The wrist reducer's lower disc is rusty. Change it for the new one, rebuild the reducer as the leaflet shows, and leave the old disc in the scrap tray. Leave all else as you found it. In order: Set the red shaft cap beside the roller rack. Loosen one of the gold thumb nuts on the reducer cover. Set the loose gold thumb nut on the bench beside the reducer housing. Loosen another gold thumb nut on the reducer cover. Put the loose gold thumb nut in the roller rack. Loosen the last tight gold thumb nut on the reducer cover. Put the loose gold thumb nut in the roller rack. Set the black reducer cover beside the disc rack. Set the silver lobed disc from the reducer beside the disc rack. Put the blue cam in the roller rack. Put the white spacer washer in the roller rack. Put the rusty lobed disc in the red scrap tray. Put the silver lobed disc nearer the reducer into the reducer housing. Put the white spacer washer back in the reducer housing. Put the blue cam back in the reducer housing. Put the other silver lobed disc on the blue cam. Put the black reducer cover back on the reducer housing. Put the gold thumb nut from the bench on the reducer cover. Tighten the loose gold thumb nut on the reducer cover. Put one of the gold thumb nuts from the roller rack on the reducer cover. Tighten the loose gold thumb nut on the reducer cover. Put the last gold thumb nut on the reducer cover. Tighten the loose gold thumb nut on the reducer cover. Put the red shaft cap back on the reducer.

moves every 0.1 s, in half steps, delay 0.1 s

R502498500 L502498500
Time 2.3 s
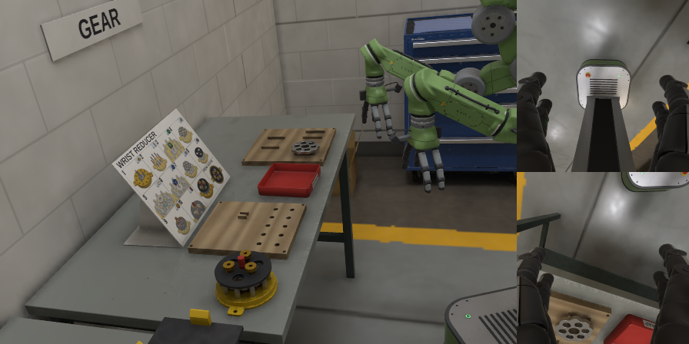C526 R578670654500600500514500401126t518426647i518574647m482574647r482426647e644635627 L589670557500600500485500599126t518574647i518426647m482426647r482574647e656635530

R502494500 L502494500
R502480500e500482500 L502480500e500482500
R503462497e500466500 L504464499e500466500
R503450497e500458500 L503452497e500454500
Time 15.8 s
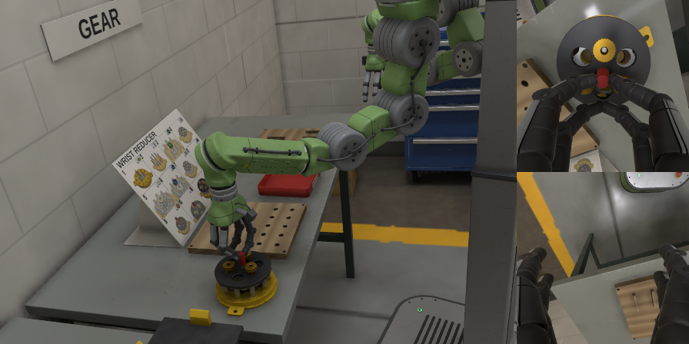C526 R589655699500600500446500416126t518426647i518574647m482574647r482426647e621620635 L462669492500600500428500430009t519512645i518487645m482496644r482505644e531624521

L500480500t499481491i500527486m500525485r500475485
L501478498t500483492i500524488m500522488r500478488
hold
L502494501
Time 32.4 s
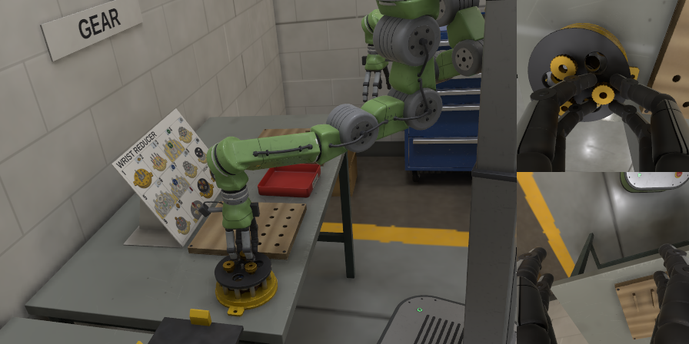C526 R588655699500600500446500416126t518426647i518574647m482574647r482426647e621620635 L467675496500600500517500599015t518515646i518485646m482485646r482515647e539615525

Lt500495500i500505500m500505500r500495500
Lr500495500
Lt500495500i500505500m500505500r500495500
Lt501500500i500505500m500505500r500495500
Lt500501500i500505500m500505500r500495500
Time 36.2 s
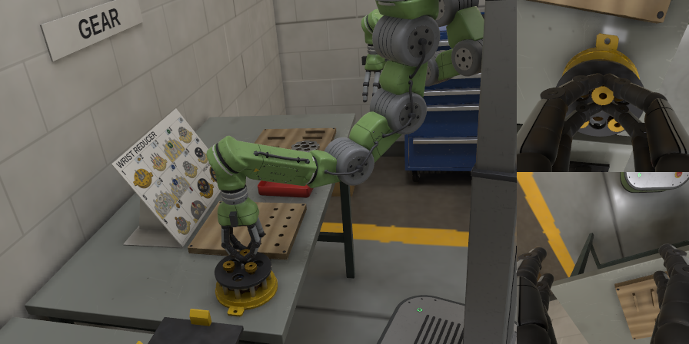C526 R588655699500600500446500416126t518426647i518574647m482574647r482426647e621620634 L467675496500600500600500506000t519506646i518494646m482494646r482506646e535637523

L504496501500384500500
L504498501499392502500
L504496501499434502500
L504496501500476500500
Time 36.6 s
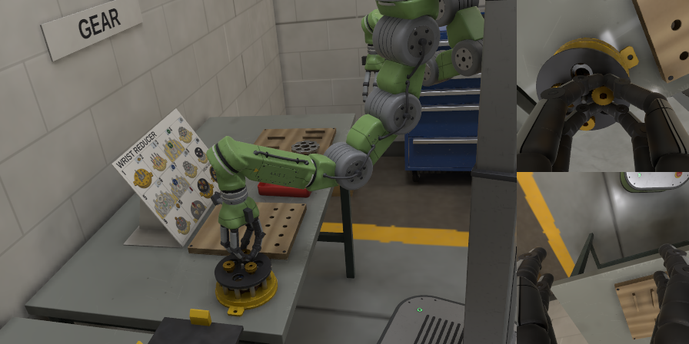C526 R588655698500600500446500416126t518426647i518574647m482574647r482426647e621620634 L467675496500600500564501577000t519507646i518494646m482494646r482506646e534639523

hold
hold
hold
L504494501500510500500t500495497i500510495m500510495r500490495
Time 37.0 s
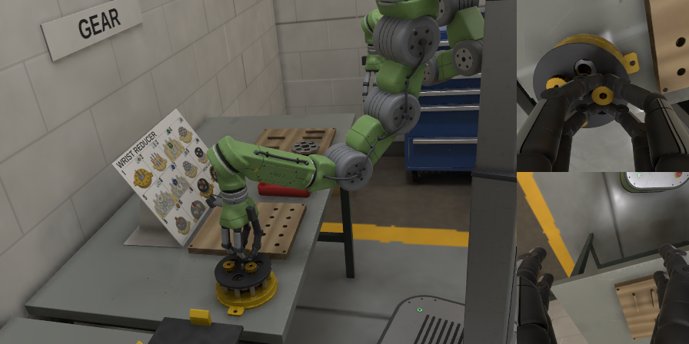C526 R588655699500600500446500416126t518426647i518574647m482574647r482426647e621620635 L467675496500600500560500580000t519506646i518494646m482494646r482506646e534639523

L504486499500550500500t500503500i500499499m500499499r500501499
L504480501500594500500t500508501i500492500m500492500r500508500
L504480501500614500500t499509501i500492500m500491500r500509500
L504488501500618500500t499508501i500492500m500490501r500508500
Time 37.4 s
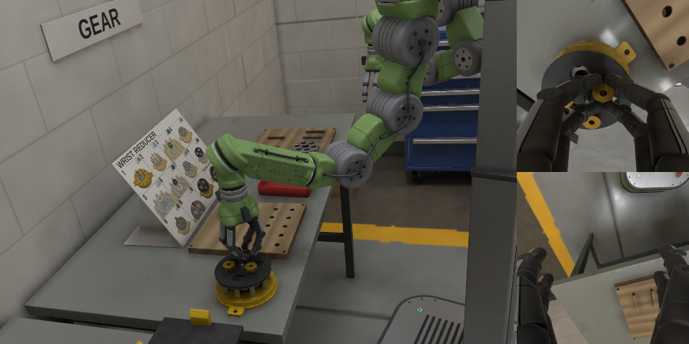C526 R588655699500600500446500416126t518426647i518574647m482574647r482426647e621620635 L467673496500600500591500542006t519511646i518490646m482491646r482510646e534637523

L504498501500616500500t500503500i500496500m500495501r500504500
L502500501500616500500t500499500i500499500m500499500
L500500500500616500500t500499500m500501500
L500500500500616500500t500499500r500499500
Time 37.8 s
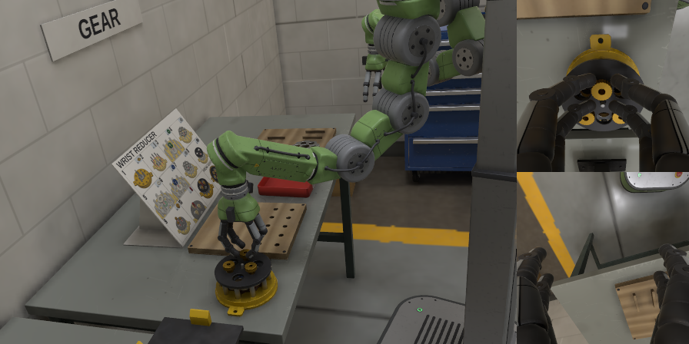C526 R588655699500600500446500416126t518426647i518574647m482574647r482426647e621620635 L467672497500600500590500456015t518515647i518484646m482484646r482516646e535634523

L502498499500616500500
L504498499500616500500
L504498501500616500500
L502498501500616500500
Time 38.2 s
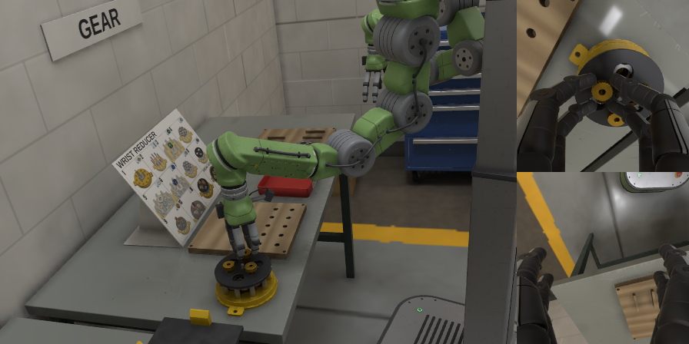C526 R588655699500600500446500416126t518426647i518574647m482574647r482426647e621620635 L467672496500600500511500401015t518515647i518485646m482485646r482515646e536630524

L502498501500616500500
L502498501500616500500
L502498501500618500500
L504498501499616502500
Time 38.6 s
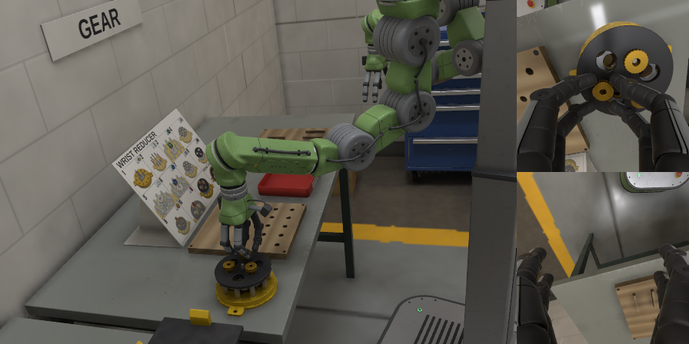C526 R588655699500600500446500416126t518426647i518574647m482574647r482426647e621620635 L467672497500600500429501429015t518515647i518485646m482485646r482515646e537626524

L502498499499616502500
L502498499500616500500
L502496501500616500500
L502498501499616502500
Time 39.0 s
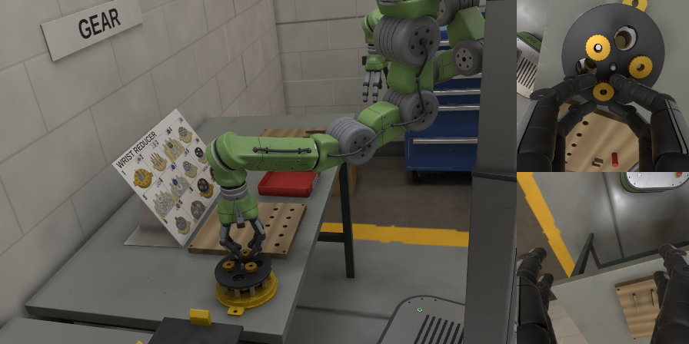C526 R588655699500600500446500416126t518426647i518574647m482574647r482426647e621620635 L467672496500600500401500510015t518515647i518485646m482485646r482515646e538622524

L502498501499616502500
L504498501500616500500
L502498501500616500500
L502500499500616500500
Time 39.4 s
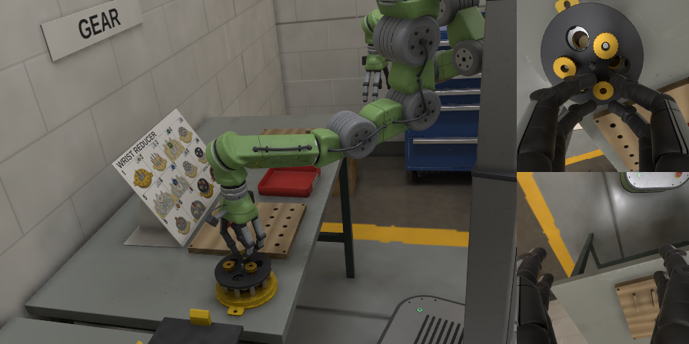C526 R588655699500600500446500416126t518426647i518574647m482574647r482426647e621620635 L467672497500600500437500577015t518515647i518485646m482485646r482515646e538619524

L502508499499616502500
L502516501499608502500
L502510501500568500500
hold
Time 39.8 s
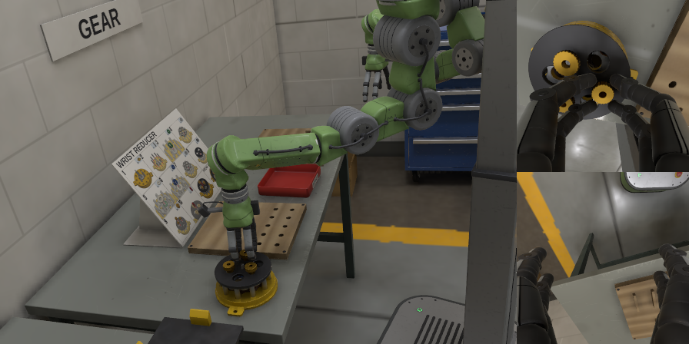C526 R588655699500600500446500416126t518426647i518574647m482574647r482426647e621620635 L467675497500600500513500599015t518515647i518485646m482485646r482515646e539617525

hold
L504498499500500500500
hold
L502498501
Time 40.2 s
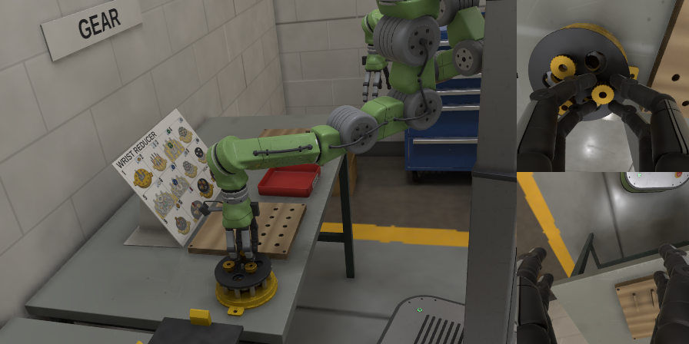C526 R588655699500600500446500416126t518426647i518574647m482574647r482426647e621620635 L467675496500600500517500598015t518515647i518485646m482485646r482515646e539616525

Lt500497500i500502500m500502500r500498500
L502500501t500495500i500504500m500504500r500496500
Lt500495500
Lt500495500i500504500m500504500r500496500
Lt500499500i500504500m500504500r500496500
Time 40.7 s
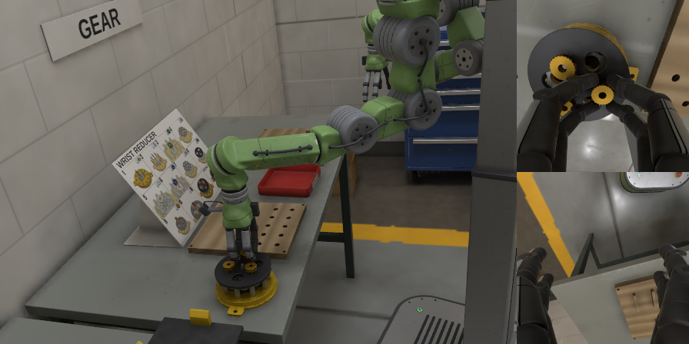C526 R588655699500600500446500416126t518426647i518574647m482574647r482426647e621620635 L467675497500600500517500598008t518511647i518487646m482488646r482512646e539616525

Li500505500m500504500r500496500
L502498499499490502500t500501499i500505500m500505500r500496500
L502498501499450502500i500506500m500505500r500496500
L502498501500406500500t500499500i500504500m500503500r500498500
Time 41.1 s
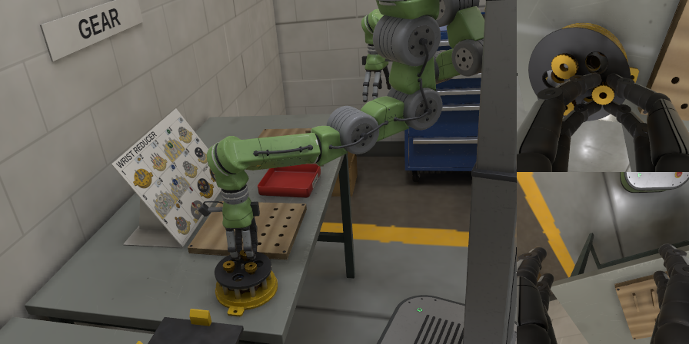C526 R588655699500600500446500416126t518426647i518574647m482574647r482426647e621620635 L467675496499600500501500600005t518512647i518491647m482492647r482507647e539617525

L502498501500388500500t500494498i500507497m500506497r500494497
L502498501500384500500t500489496i500512493m500513493r500488494
L502498501500384500500t500487495i500517491m500517491r500483492
L502498501500384500500r500484492
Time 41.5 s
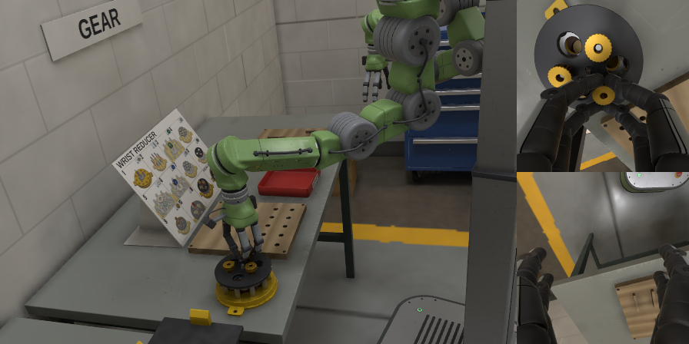C526 R588655699500600500446500416126t518426647i518574647m482574647r482426647e621620635 L467675496500600500424500565000t519507646i518494646m482494646r482506646e538621525

L502498501500382500500
L502496501499382502500
L502496501499384502500m500516492
L502498501500384500500
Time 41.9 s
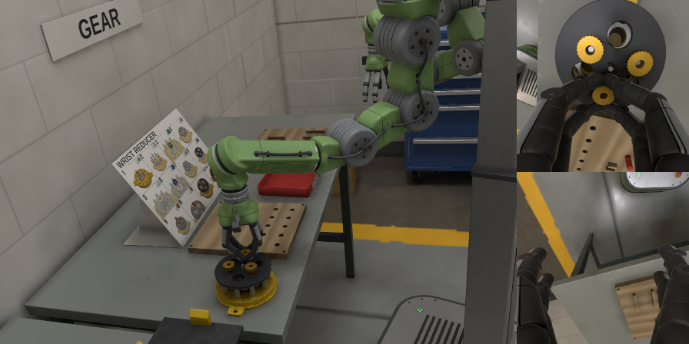C526 R588655699500600500446500416126t518426647i518574647m482574647r482426647e621620635 L467675497500600500402500481000t519506646i518494646m482494646r482505646e538626525

L502498501500384500500
L502496499500384500500
L502496499500384500500
L502498499500382500500
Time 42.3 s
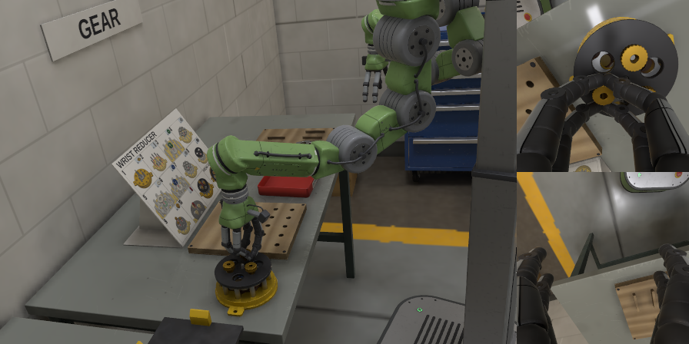C526 R588655699500600500446500416126t518426647i518574647m482574647r482426647e621620635 L467675497500600500443500418000t519506646i518494646m482494646r482505646e537628524

L502496499500382500500
L502496499500384500500
L502498499500384500500
L504496499500384500500
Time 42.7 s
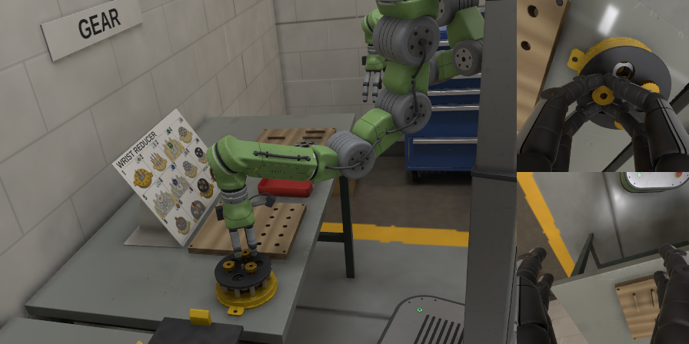C526 R588655699500600500446500416126t518426647i518574647m482574647r482426647e621620635 L467675497500600500529500404000t519506646i518494646m482494646r482505646e536632524

L504496499500384500500
L504498499499384502500
L504496499499382502500
L504496499502382501500
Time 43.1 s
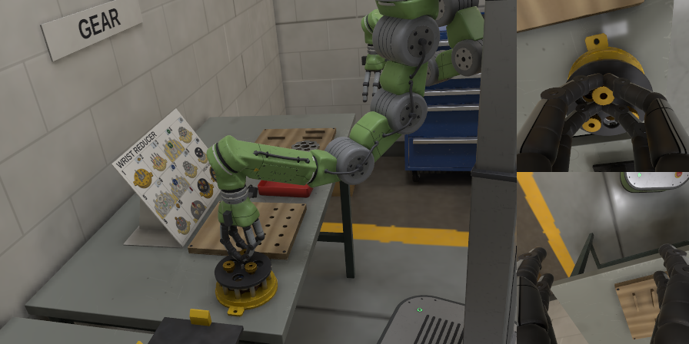C526 R588655699500600500446500416126t518426647i518574647m482574647r482426647e621620634 L467675497500600499596500473000t519506645i518494646m482494646r482505646e535636523

L504498499502384501500e496500499
Re499502502 L504496501500384500500e502492501
L504496501500384500500
L504498501500392500500
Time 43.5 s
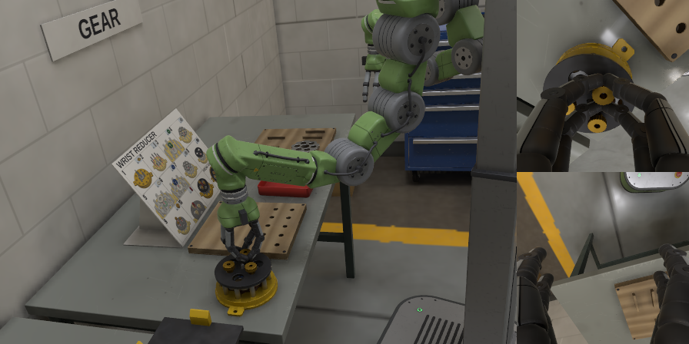C526 R588655698500600500446500416126t518426647i518574647m482574647r482426647e621620635 L467675496500600500587500549000t519506646i518494646m482494646r482505646e535636523

L504498501500432500500
hold
hold
hold
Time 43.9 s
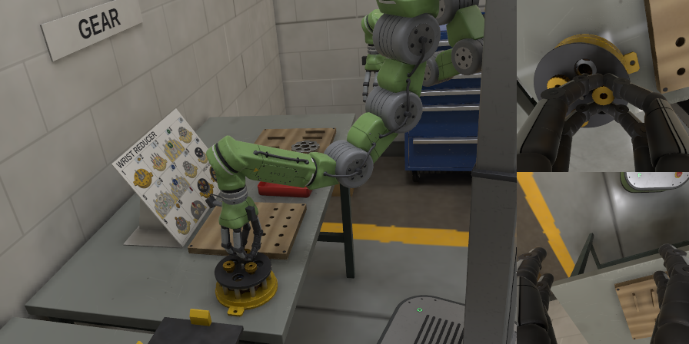C526 R588655699500600500446500416126t518426647i518574647m482574647r482426647e621620635 L467675496500600500561500579000t519506646i518494646m482494646r482505646e535637523

L504496501t499493496i500513493m500514493r500487493
L506494502500508500500t499499499i500504497m500505497r500496497
L504486501500550500500t499506501i500494500m500495500r500506500
L504480501499594502500t499509502i500491501m500492501r500509501
L504480501499614502500t499510501i500492501m500491501r500509501
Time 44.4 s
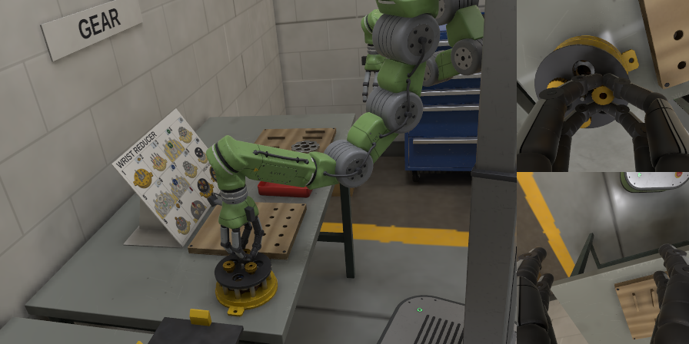C526 R588655698500600500446500416126t518426647i518574647m482574647r482426647e621620635 L467674496501600500573500569000t519507645i518492646m482493646r482507646e535637523

L506490502500616500500t500507501i500494501m500493501r500507501
L504498501500616500500t500502500i500498500m500497500r500503500
L500500500500616500500t500499500r500500499
L500500500500616500500m500501500r500499500
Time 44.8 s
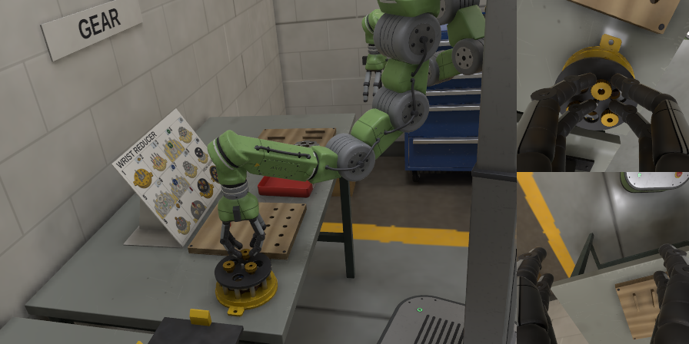C526 R589655699500600500446500416126t518426647i518574647m482574647r482426647e621620635 L468672497499600500599501488017t518517647i518484647m482484647r482516647e536633523

L502500501500616500500r500499500
L502498499498616499500
L504496501498616499500
L502496501500618500500
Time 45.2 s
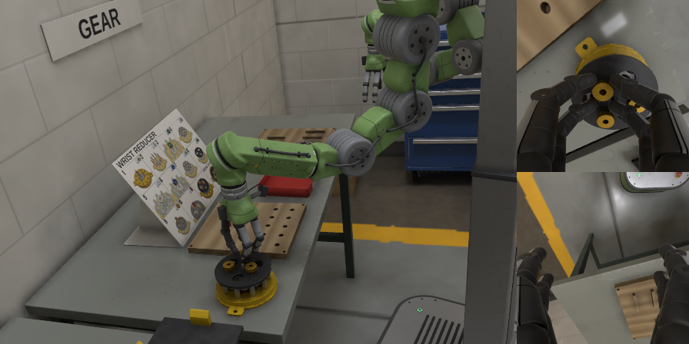C526 R588655699500600500446500416126t518426647i518574647m482574647r482426647e621620635 L467672496500600500543500410015t518515647i518485647m482485647r482515647e537629524

L502498501500616500500
L502498501500616500500
L502500501500616500500
L502500499500616500500
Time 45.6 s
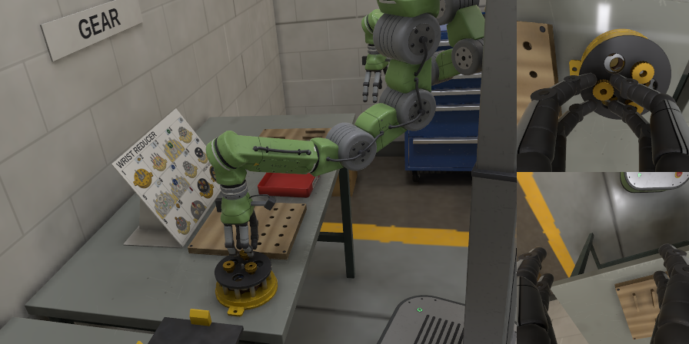C526 R588655699500600500446500416126t518426647i518574647m482574647r482426647e621620635 L467672497500600500467500406015t518515647i518485647m482485647r482515647e537626524

L502498499499616502500
L504498501499616502500
L504498501500616500500
L502498501500616500500
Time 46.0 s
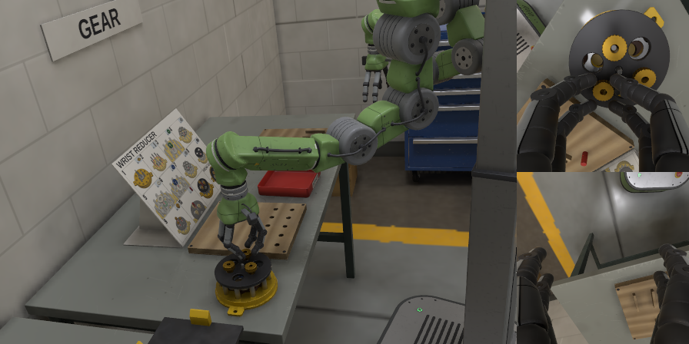C526 R588655699500600500446500416126t518426647i518574647m482574647r482426647e621620635 L467672497500600500406500466015t518515647i518485647m482485647r482515647e538623524

L502498501500616500500
L502498499499616502500
L502498501499616502500
L502498501500616500500
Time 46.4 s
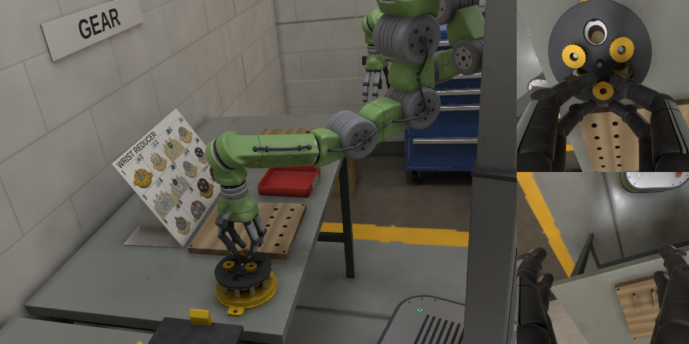C526 R588655699500600500446500416126t518426647i518574647m482574647r482426647e621620635 L467672497500600500421500561015t518515647i518485647m482485647r482515647e539618525

L502500501500618500500
L502508499499616502500
L504514499500608500500
L502508499500566500500
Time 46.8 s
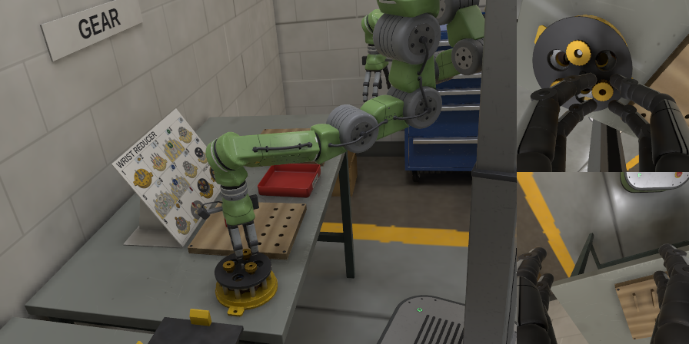C526 R588655699500600500446500416126t518426647i518574647m482574647r482426647e621620635 L467673497500600500487500599015t518515647i518485647m482485647r482515647e539615525

L502502501500522500500
hold
hold
hold
hold
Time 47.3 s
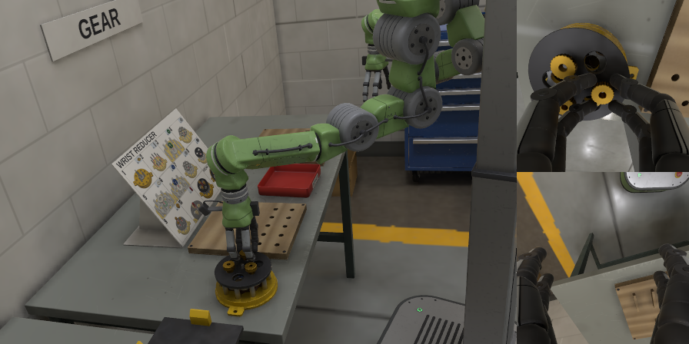C526 R588655699500600500446500416126t518426647i518574647m482574647r482426647e621620635 L467674497500600500517500599015t518515647i518485647m482485647r482515647e539615525

L502498501
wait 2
L502498501t500494500i500505500m500506500r500495500
hold
Lt500494500i500505500m500506500r500495500
Lt500494500i500506500m500506500r500495500
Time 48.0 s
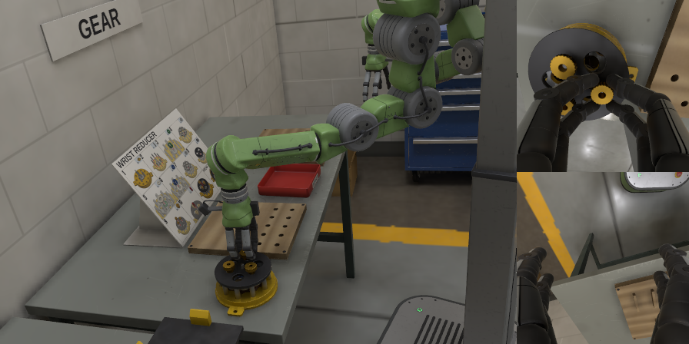C526 R588655699500600500446500416126t518426647i518574647m482574647r482426647e621620635 L467674497500600500517500599007t518511647i518488647m482489647r482511647e539615525

Lt500499499m500506499r500495500
L502498501499492502500t500500499i500506499r500495500
L502500501499452502500t500495499i500505498m500506498r500497499
L504500501500408500500t500490497i500510495m500511495r500491496
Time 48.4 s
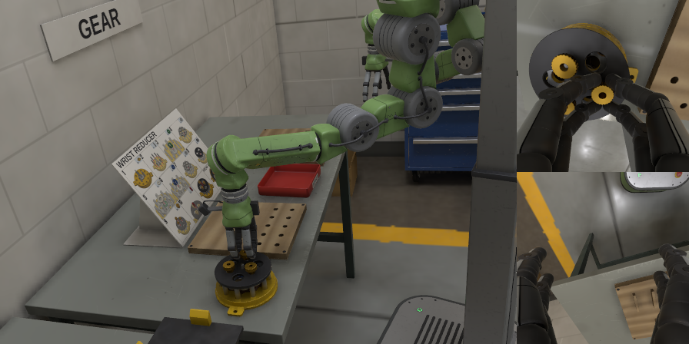C526 R588655699500600500446500416126t518426647i518574647m482574647r482426647e621620635 L467674497499600500509500600003t518510647i518491647m482492648r482508647e539615525

L504498501502388501500t500488496i500513494m500515493r500488494
L502498501502382501500t500488495i500515493m500517492r500486493
L504498501500382500500t500488494i500516492m500518491r500485492
L504496501500384500500i500517492m500518491r500485492
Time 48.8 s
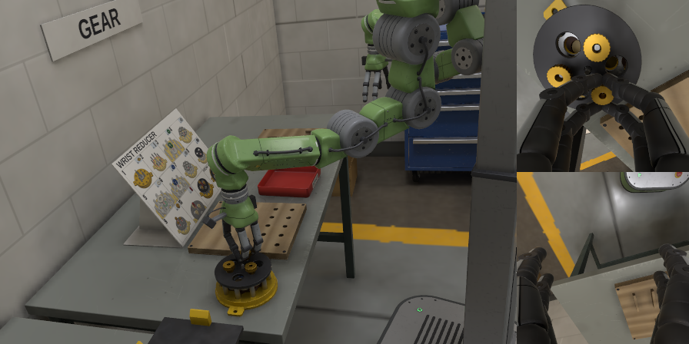C526 R588655699500600500446500416126t518426647i518574647m482574647r482426647e621620635 L467674497500600500424500565000t519505647i518493646m482494647r482506646e539620525

L502498501500384500500
L502498501500382500500
L502496501500384500500
L502496501500384500500
